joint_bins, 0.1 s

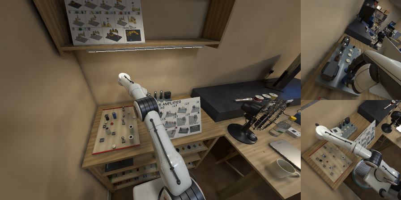R joints -11 52 48 -70 108 83, 793 4 947, 13 -1 -99, -18 -98 -2, 17, tips 20 45 177, 34 84 178, 9 83 178, -14 61 79, -32 59 72. Torso joints 465. Base. Camera 26 134 1545, 77 -21 -61, -27 -96 0

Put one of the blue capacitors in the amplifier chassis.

128 128 128 128 128 128 3 128 129 128 128 128 128 128 128 128 128 128 128 128 128 128 128 128 128 128
